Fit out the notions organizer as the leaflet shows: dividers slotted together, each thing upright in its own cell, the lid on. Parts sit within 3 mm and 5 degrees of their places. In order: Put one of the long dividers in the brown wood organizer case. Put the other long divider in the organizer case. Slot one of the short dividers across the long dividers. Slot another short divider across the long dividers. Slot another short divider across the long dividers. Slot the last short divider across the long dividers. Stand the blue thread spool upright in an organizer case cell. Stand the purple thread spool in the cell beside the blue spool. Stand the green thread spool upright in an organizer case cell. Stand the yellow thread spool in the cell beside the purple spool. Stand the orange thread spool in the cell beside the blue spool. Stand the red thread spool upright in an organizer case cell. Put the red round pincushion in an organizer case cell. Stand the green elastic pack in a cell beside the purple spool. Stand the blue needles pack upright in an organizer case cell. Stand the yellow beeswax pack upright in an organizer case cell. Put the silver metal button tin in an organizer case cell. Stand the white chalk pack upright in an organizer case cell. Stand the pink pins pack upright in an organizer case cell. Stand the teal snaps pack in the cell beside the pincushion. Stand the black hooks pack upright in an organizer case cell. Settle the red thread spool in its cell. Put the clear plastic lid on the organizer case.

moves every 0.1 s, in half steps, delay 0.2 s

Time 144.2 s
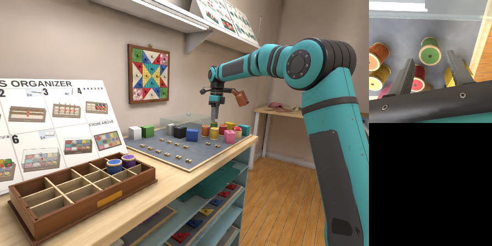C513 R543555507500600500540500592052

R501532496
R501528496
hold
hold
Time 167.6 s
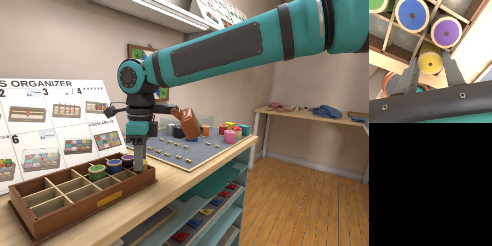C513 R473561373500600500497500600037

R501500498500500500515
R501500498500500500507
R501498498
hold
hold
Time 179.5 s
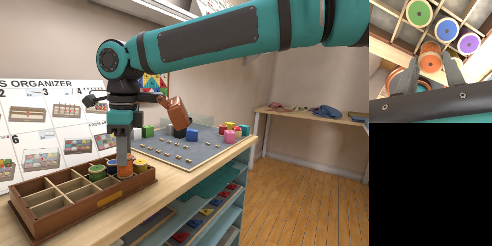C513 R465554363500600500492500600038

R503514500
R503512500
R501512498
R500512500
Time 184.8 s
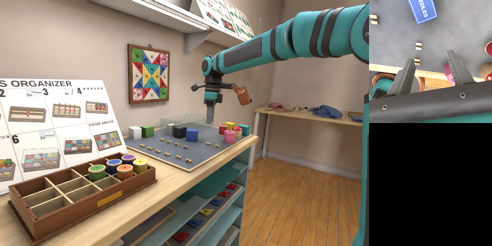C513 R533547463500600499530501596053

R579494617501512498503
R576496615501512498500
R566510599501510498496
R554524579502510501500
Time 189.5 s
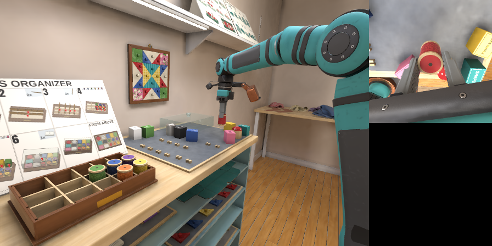C513 R546545482500600500537499593037

R427496385499488502500
R427496385499488502500
R425496384499488502500
R424496385499488502500
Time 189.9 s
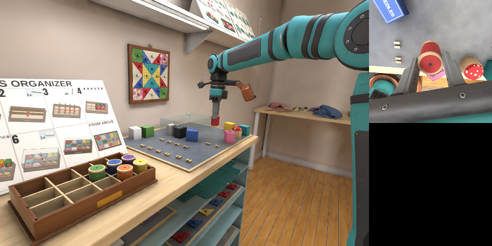C513 R534544466500600500532499595037

R425498384499488502500
R425498384499488502500
R425498384500488500500
R425498384500488500500
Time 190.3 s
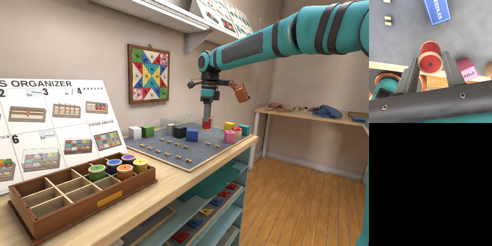C513 R523544449500600500526500597037

R425496384500488500500
R426498382499488502500
R426496382499488502500
R425498384499488502500
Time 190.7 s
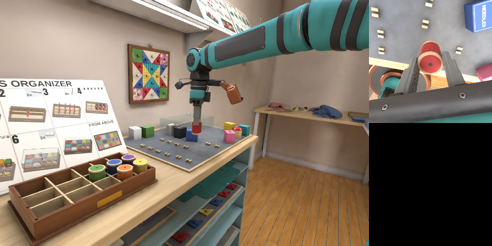C513 R511544432501600501520499598037

R425496384499488502500
R425496384499488502500
R425498384499488502500
R425498384499488502500
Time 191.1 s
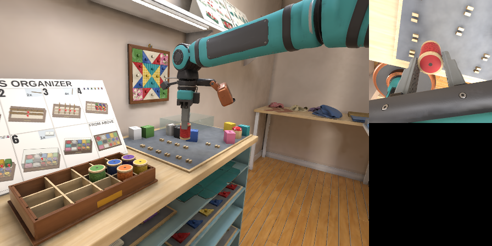C513 R498544413501600500513499599037

R425498384499488502500
R427496385499488502500
R425496386499488502500
R424496385499488502500
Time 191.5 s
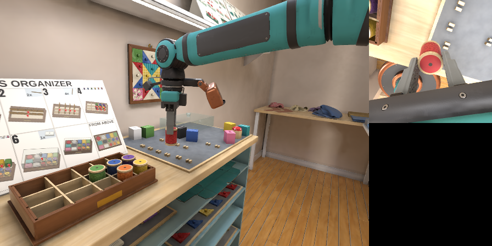C513 R488544398500600500508499600037

R424498385499488502500
R425498384499488502500
R425498384499488502500
R422498384499488502500
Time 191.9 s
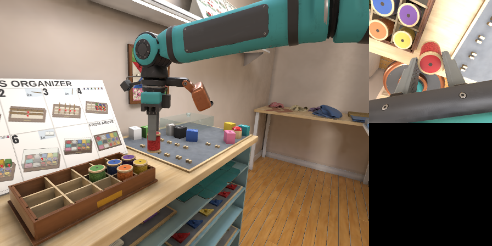C513 R477544381500600501502499600037

R422498384500488500500
R424500388500488500500
R435508400499490502500
R445518419497492500500
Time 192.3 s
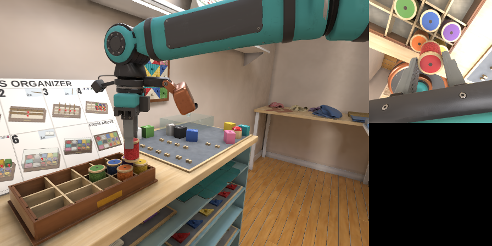C513 R465544364500600501496499600037

R462530445
R479534469
R490528487499498502500
hold
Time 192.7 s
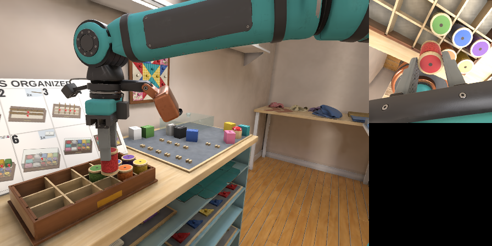C513 R458548354500600500492500600037

R501506498
hold
hold
hold
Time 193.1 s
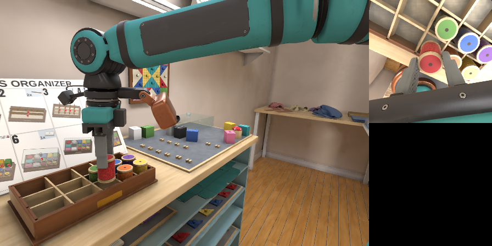C513 R457550353500600500492500600037

hold
hold
R502498501
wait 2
R502500501
R502504501
R503510500
R503512500
R503514500
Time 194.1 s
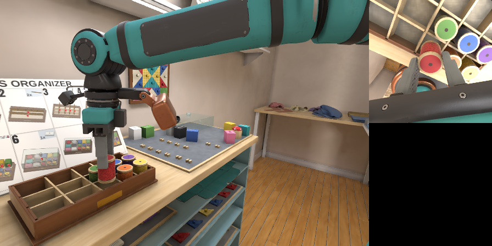C513 R457551354500600500492500600037

R503514500
R503514500
R503514500
R503514500
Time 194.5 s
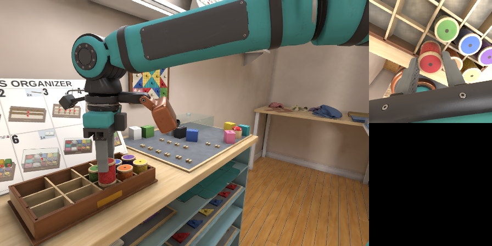C513 R458554354500600500492500600037

R503514500
R502514501
R502514501
R502514501
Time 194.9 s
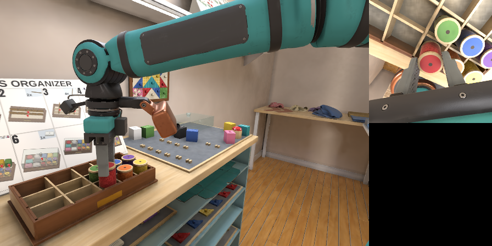C513 R458556354500600500492500600037

R501514498
R501512498
R501512498
R503512500
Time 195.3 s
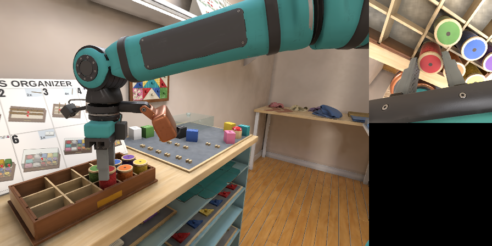C513 R458558354500600500492500600037

R503510500
R503508500
R502506501
R500504500
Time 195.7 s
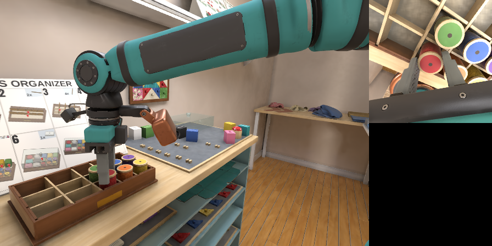C513 R458560354500600500492500600037

R500504500
hold
hold
R503502500500500500515
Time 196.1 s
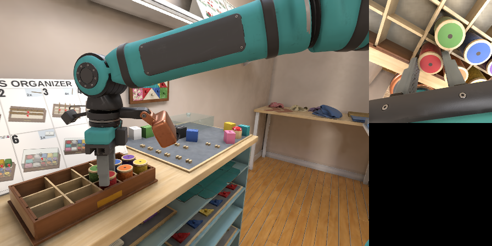C513 R458561354500600500492500600037

R503500500500500500506
hold
hold
hold
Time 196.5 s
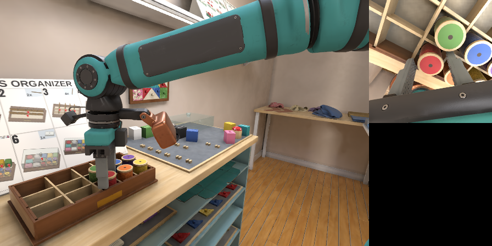C513 R458561354500600500492500600043

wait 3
R501484498
R503470500
R506448505
R516436516500500500504
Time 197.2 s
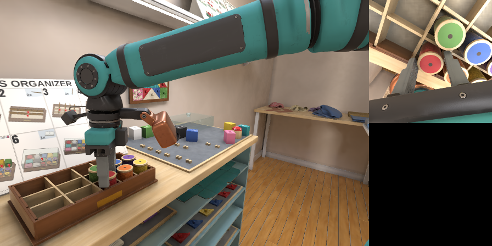C513 R458560354500600500492500600043

R535440542
R558454568
R575470588
R586484600500502500500
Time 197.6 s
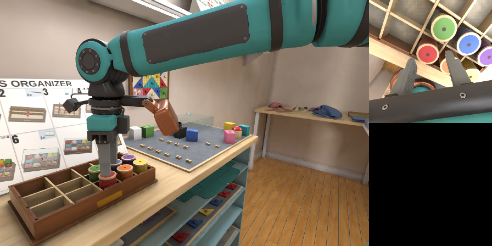C513 R461552358500600500492500600047

R588492604
R590496605503502500504
R590496605
R591496604503502500500
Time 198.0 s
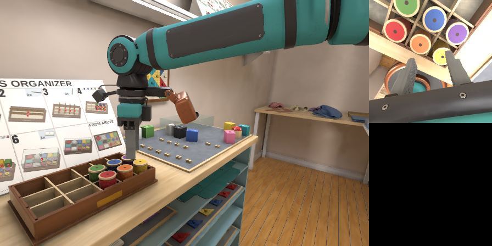C513 R472550371500600499492501600047

R591494606
R591494606501502498500
R591494606
R591496606
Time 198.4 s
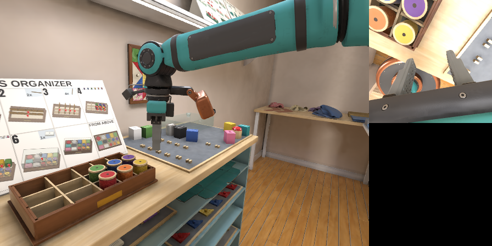C513 R487549389499600499493501600051

R590498608
R590498608501502498505
R590496605
R590496605
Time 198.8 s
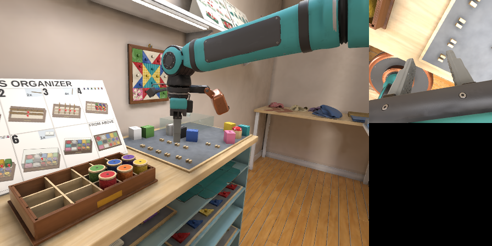C513 R499549403500600499493501600053

R591494604503502500500
R590496605
R590494605
R590496605501502498500
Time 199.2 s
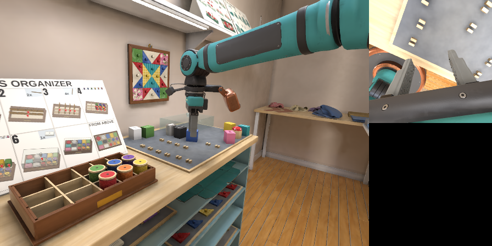C513 R514549420500600499494501600056

R590496605
R590496605501502498505
R590494605
R590494605
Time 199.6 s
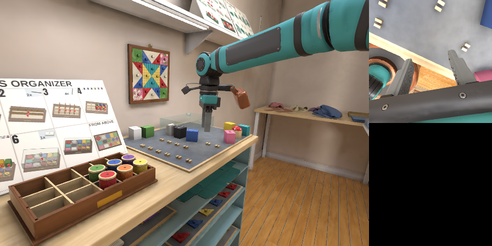C513 R527548436500600499495501600060

R590496605
R590496605501502498500
R590496605
R590494605
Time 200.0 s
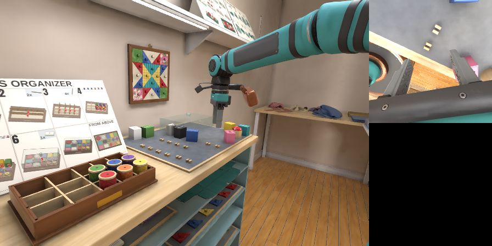C513 R540548452500600499495501600061

R590494605
R590494605501502498505
R591498604
R589502600
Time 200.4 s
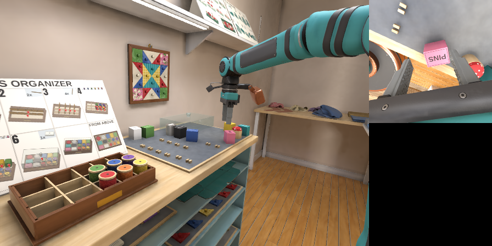C513 R552547465500600499496501600061

R576518584
R557534566
R535544539
R519544521
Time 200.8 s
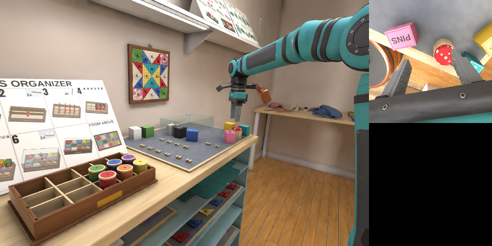C513 R564548480500600499497501600066

R508530506503502500503
hold
R501504498502500501495
R501500498500500500500
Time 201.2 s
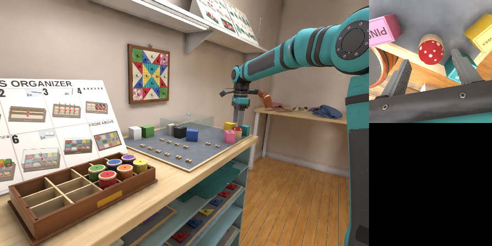C513 R568555484500600500497500600069

hold
hold
hold
hold
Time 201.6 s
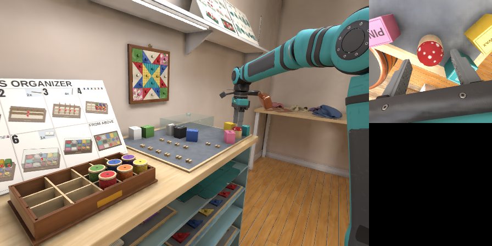C513 R568555484500600500497500600064

hold
hold
R501496496
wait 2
R501504496
R501512496
R501524496
R503530497
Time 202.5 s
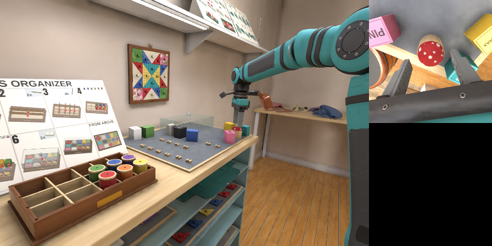C513 R568556484500600500497500600064

R501532498
R501526498
R501516498
hold
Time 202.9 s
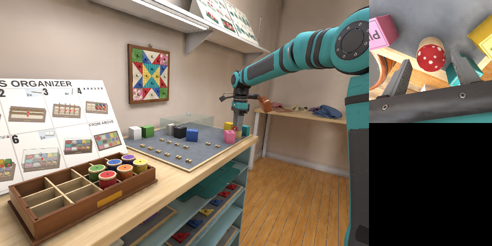C513 R568561484500600500497500600064

R501502498
hold
hold
hold
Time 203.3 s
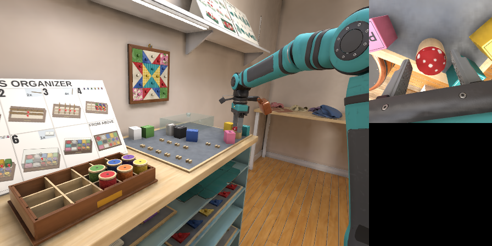C513 R568562484500600500497500600064

R501496498500500500480
hold
hold
R501498496
hold
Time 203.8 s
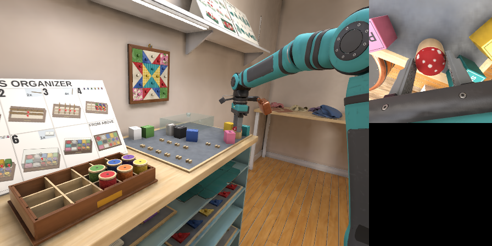C513 R568562484500600500497500600048

hold
hold
R501498498
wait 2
R501484498
R501468498
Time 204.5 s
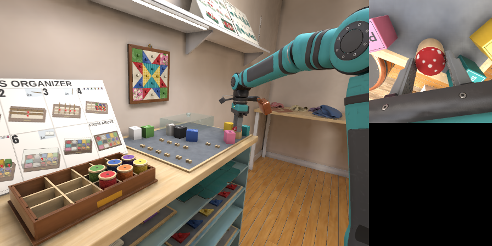C513 R568562483500600500497500600048

R500444497
R498426493
R481416476
R460416457502498501500
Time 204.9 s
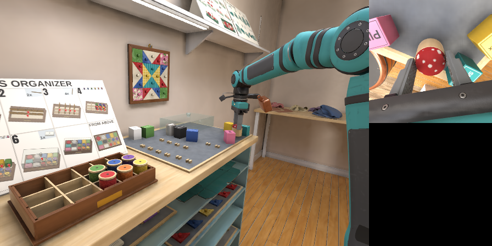C513 R567555483500600500497500600048

R435436434502496501500
R417460418500494500500
R406484409500494500500
R402494406500494500500
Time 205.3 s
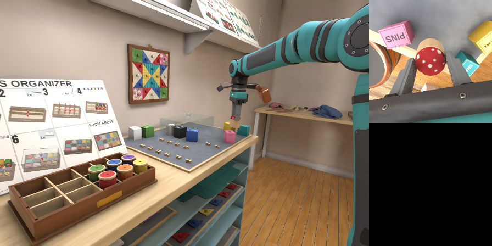C513 R558546474501600501496500600048

R401498403499494502500
R400496402499492502500
R400496402499492502500
R400496402
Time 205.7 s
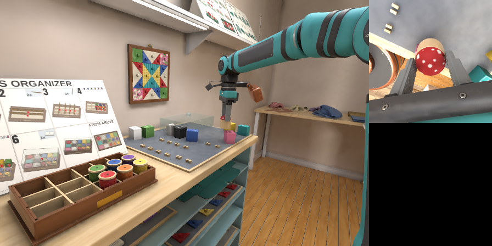C513 R543546461501600500492500600048

R401496400499494502500
R401496400499494502500
R401496400499494502500
R400498402499492502500
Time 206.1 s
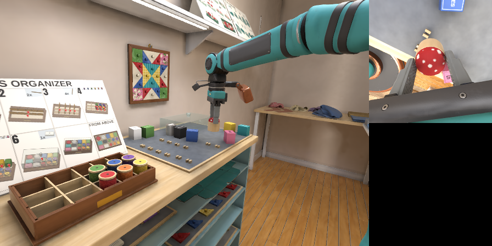C513 R529545448501600500489500599048

R400496402
R400498402499492502500
R400498402
R398498403499494502500
